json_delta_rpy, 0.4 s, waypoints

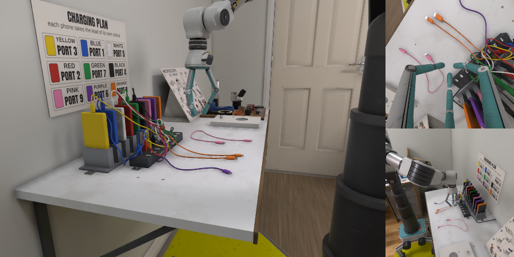R 460 -249 126, 1 3 -100, 97 23 2, 25, tips 0 -22 199, 15 9 200, -15 9 199. Base. Camera 214 562 286, 30 -92 -25, -95 -30 -2

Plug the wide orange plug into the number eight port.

{"arm": {"position": {"x": -2.9, "y": 9.8, "z": -65.6}, "rotation": {"roll": -2.4, "pitch": 0.6, "yaw": -13.4}, "index": {"index_x": 0.3, "index_y": 0.2, "index_z": 0.1}, "middle": {"middle_x": 0.4, "middle_y": 0.3, "middle_z": 0.1}}, "base": {"forward": 0.3, "left": 0.0, "turn_left": 0.0}}
